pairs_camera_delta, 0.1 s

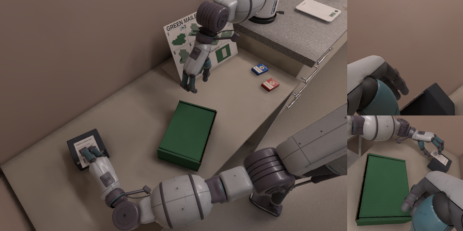R 102 -129 885, 19 50 84, -72 65 -22, 46, tips 22 25 153, 30 91 154, 6 91 154. L -294 162 811, -63 -16 76, 29 86 41, 51, tips 21 -22 153, 30 -94 155, 6 -94 154. Base. Camera 1628, 0 -59 -81

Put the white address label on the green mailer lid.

R: position x=+0 y=+0 z=+0 grip=+1 thumb thumb_x=+0 thumb_y=+0 thumb_z=+0 index index_x=+0 index_y=+0 index_z=+0 middle middle_x=+0 middle_y=+0 middle_z=+0 | L: position x=+0 y=+0 z=+0 grip=-3 thumb thumb_x=+0 thumb_y=-3 thumb_z=+0 index index_x=+0 index_y=+2 index_z=+0 middle middle_x=+0 middle_y=+1 middle_z=+0 | base forward=+0 left=+0 turn_left=+0.0
